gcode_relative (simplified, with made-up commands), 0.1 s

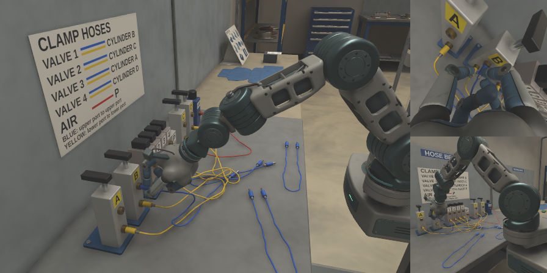R 697 240 118, 64 -5 -77, -8 -100 0, 22, tips 0 -25 161, 21 0 157, 0 17 156, 23 0 99. Base. Camera 407 831 606, 22 -86 -46, -97 -24 -1

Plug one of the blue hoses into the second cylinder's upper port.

G91 G1 X0.0 Y0.0 Z0.0 A0.0 B0.0 C0.0 S19.6
M100 (thumb) 0.0 1.1 0.1
